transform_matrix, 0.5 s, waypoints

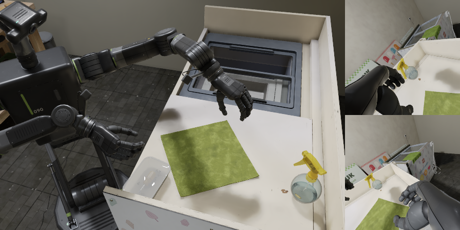R 489 234 235, 1 85 -53, 100 -3 -3, 33, tips 15 23 124, 21 71 125, 4 71 125, -13 71 122, -27 74 109. L 548 557 239, 25 10 -96, -88 -39 -26, 53, tips 15 -13 124, 21 -81 125, 4 -81 126, -13 -81 122, -28 -83 109. Camera 1079 105 919, -65 28 -70, 45 89 -5
right matrix: 0.045 0.999 0.012 0.489 0.525 -0.033 0.850 0.234 0.850 -0.032 -0.526 0.235; gripper: 0.033; thumb: 0.015 0.023 0.124; index: 0.021 0.071 0.125; middle: 0.004 0.071 0.125; ring: -0.013 0.071 0.122; little: -0.027 0.074 0.109
left matrix: 0.401 -0.883 0.245 0.548 -0.916 -0.388 0.100 0.557 0.007 -0.265 -0.964 0.239; gripper: 0.053; thumb: 0.015 -0.013 0.124; index: 0.021 -0.081 0.125; middle: 0.004 -0.081 0.126; ring: -0.013 -0.081 0.122; little: -0.028 -0.083 0.109

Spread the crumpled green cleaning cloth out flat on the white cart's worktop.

right matrix: 0.045 0.999 0.012 0.489 0.525 -0.034 0.850 0.235 0.850 -0.032 -0.526 0.235; thumb: 0.015 0.022 0.124; little: -0.028 0.074 0.109
left matrix: 0.421 -0.875 0.237 0.508 -0.907 -0.409 0.102 0.542 0.008 -0.258 -0.966 0.271
